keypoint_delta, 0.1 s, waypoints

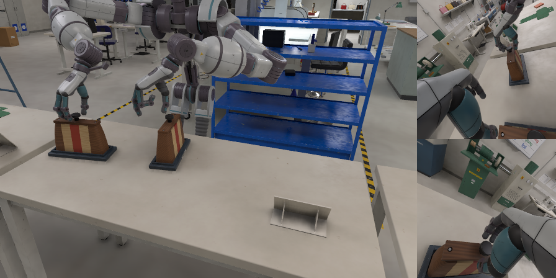R -535 445 1129, -2 100 1, -58 0 -82, 49, tips 21 24 153, 34 92 154, 9 93 154. L -208 392 1031, -1 100 0, 94 1 35, 46, tips 21 -13 152, 22 -103 153, 9 -54 92. Base. Camera 627, 0 44 90, 100 -1 0

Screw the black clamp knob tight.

R499500501462499510545499485t500499500i500500500m500499501 L499501500497499499505500502t500500500m500500500 B500500500
